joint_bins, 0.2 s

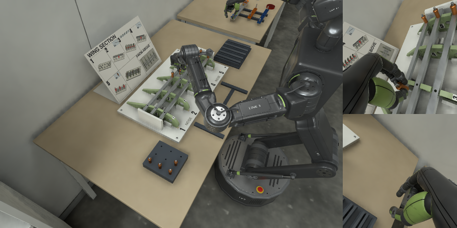R joints 104 84 -90 102 82 -68 20, 475 -446 183, 0 1 -100, 100 -1 0, 11, tips 15 28 125, 15 65 126, 7 43 74, -10 40 66, -22 39 60. L joints 78 40 -66 93 79 -66 0, 560 109 146, 7 -2 -100, -65 76 -6, 5, tips 15 -37 124, 23 -56 125, 7 -58 125, -10 -43 56, -22 -42 51. Torso joints 379. Base. Camera 239 909 884, 26 -56 -78, -90 -43 0

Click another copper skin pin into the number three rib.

128 128 128 128 128 128 128 29 128 128 128 128 128 128 128 128 128 128 128 128 128 128 128 127 119 126 123 122 130 132 0 128 128 128 128 128 128 128 128 128 128 128 128 128 128 128 128 128 128 128
